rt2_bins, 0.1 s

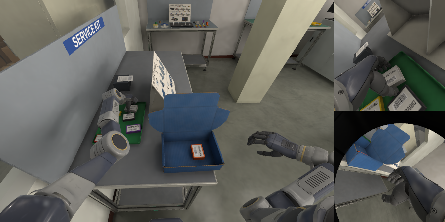R 401 -414 938, 41 27 -87, 57 67 48, 44, tips 15 18 125, 21 76 126, 4 77 126, -13 77 122, -27 79 109. L 763 199 873, 10 -2 -99, -98 18 -11, 68, tips 15 -5 125, 21 -88 126, 4 -88 125, -13 -88 122, -28 -91 109. Base. Camera 115 -5 1475, 71 -3 -71, -5 -100 0

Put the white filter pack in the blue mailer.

0 128 128 128 128 128 128 139 128 128 128 128 128 128 128 128 128 128 128 128 128 128 128 128 128 128 128 129 130 95 128 126 128 128 128 128 128 128 128 128 128 128 128 128 128 128 128 128
